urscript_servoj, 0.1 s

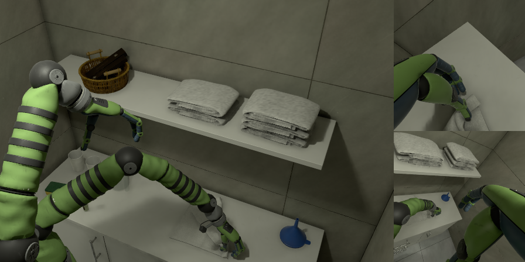R joints -84 26 -30 44 -29 105 41, 355 68 755, 0 0 -100, 100 0 0, 118, tips 15 -28 141, 23 110 144, 6 110 144. L joints -9 58 -10 83 -135 -19 96, 749 91 30, -1 0 -100, -70 71 0, 36, tips 15 -16 146, 23 -67 144, 6 -66 143. Torso joints 529. Camera 307 -749 1414, 27 74 -62, 94 -34 0
servoj([-1.4713, 0.4546, -0.5250, 0.7647, -0.5105, 1.8261, 0.7156]) # right
rq_move(0) # right
set_thumb([0.015, -0.028, 0.141]) # right
set_index([0.023, 0.110, 0.144]) # right
set_middle([0.006, 0.110, 0.144]) # right
servoj([-0.1616, 1.0132, -0.1718, 1.4431, -2.3546, -0.3300, 1.6678]) # left
rq_move(177) # left
set_thumb([0.015, -0.016, 0.146]) # left
set_index([0.023, -0.067, 0.144]) # left
set_middle([0.006, -0.066, 0.143]) # left
set_torso([0.529])

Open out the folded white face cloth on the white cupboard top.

servoj([-0.1650, 1.0081, -0.1764, 1.4447, -2.3553, -0.3344, 1.6710]) # left
rq_move(176) # left
set_thumb([0.015, -0.015, 0.146]) # left
set_middle([0.006, -0.067, 0.144]) # left
